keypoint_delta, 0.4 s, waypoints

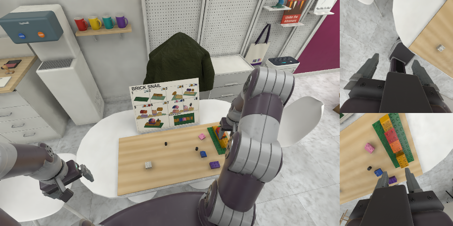R 292 674 442, 0 100 0, 100 0 -6, 48. L -337 581 168, 0 100 0, 83 0 56, 94. Base. Camera 819, 0 75 67, 100 0 0

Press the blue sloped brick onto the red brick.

R427520472520500543480501456 L500500500 B500500500
